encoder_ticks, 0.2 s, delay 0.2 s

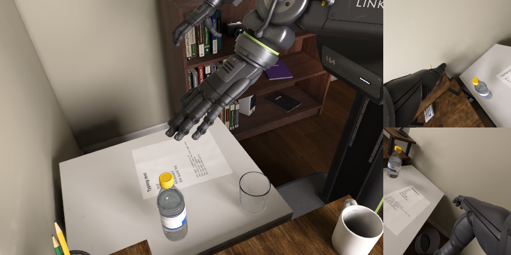R joints 24 119 -21 138 82 -43 51, 395 -332 1002, 5 2 -100, 100 -1 4, 81, tips 13 -31 89, 18 110 90, 3 110 91, -11 111 87, -26 105 69. L joints 133 37 -115 101 90 -68 63, 554 132 1094, 0 0 -100, -100 0 0, 24, tips 47 -87 62, 22 -119 83, 3 -129 86, -15 -122 82, -33 -101 75. Torso joints 644. Camera 726 485 1419, -25 -72 -65, -92 38 -7
2317,3404,1811,3622,2981,1554,2633,81,13,-31,89,18,110,90,3,110,91,-11,111,87,-26,105,69,3556,2466,737,3200,3074,1278,2770,24,47,-87,62,22,-119,83,3,-129,86,-15,-122,82,-33,-101,75,644

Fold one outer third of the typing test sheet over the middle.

2400,3241,1689,3454,2716,1755,2754,81,12,-31,89,18,110,90,3,110,91,-11,111,88,-25,105,70,3556,2466,737,3198,3075,1278,2769,25,47,-87,62,22,-121,81,3,-129,86,-15,-122,82,-33,-103,71,644
